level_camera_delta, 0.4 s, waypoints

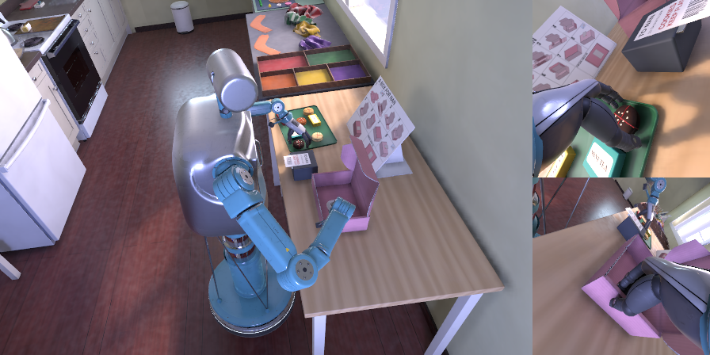R 166 1101 857, 14 99 2, -10 0 100, 4, tips 15 33 124, 20 52 125, 4 52 125. L 57 1145 1397, 1 100 -1, -92 2 40, 75, tips 15 -3 124, 21 -96 125, 4 -91 126. Base. Camera 1166, -6 70 71, 100 9 0

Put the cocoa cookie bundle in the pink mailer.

R500500500500500500496t502520493i500487494m500494496 L498503501501500502476t500493500i500508501m500508500 B500500500
